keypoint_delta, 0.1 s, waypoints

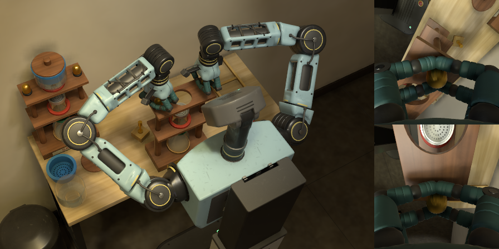R 131 1340 1045, 0 100 -1, -49 0 87, 0, tips 19 -5 108, 19 5 107, -19 6 108, -19 -5 107. L -17 1339 964, 0 100 -1, -88 1 47, 0, tips 19 4 108, 19 -6 108, -19 -5 107, -19 6 108. Camera 1671, 5 83 56, 100 -6 0

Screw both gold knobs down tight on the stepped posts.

R501499499486500500512500504t500507495i500489491m500488490r500510492 L500500501510499508490499490t500492493i500513489m500511490r500487489
